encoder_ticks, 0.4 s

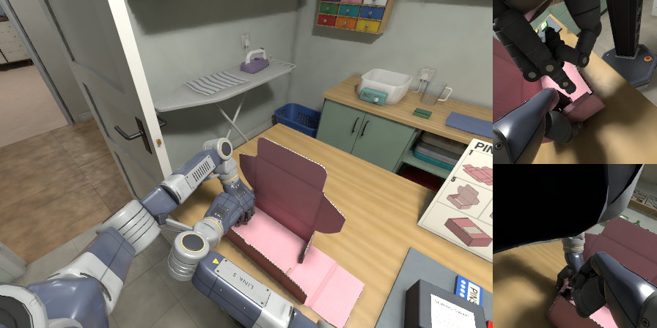R joints -41 40 -35 69 -43 -85 87, 503 182 959, 51 8 -86, 84 -26 48, 0, tips 21 44 81, 17 48 124, 6 44 74, -10 40 66, -23 39 60. L joints 20 62 -56 41 74 -96 -105, 557 167 867, 8 13 -99, 48 86 15, 4, tips 16 -37 123, 22 -56 124, 4 -56 123, -12 -59 120, -27 -55 109. Torso joints 617. Base. Head 14 40. Camera 114 22 1487, 74 18 -65, 24 -97 0
1582,2505,1655,2828,1559,1075,3039,0,21,44,81,17,48,124,6,44,74,-10,40,66,-23,39,60,2273,2753,1408,2516,2895,960,854,4,16,-37,123,22,-56,124,4,-56,123,-12,-59,120,-27,-55,109,617,0,0,2048,2207,2506

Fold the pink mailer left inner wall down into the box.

1638,2455,1644,2891,1580,1192,3005,0,21,44,81,17,49,125,6,44,74,-10,40,66,-23,39,60,2271,2749,1406,2507,2891,967,849,0,19,-68,108,20,-41,118,5,-51,121,-12,-59,120,-27,-55,109,616,0,0,2048,2207,2506
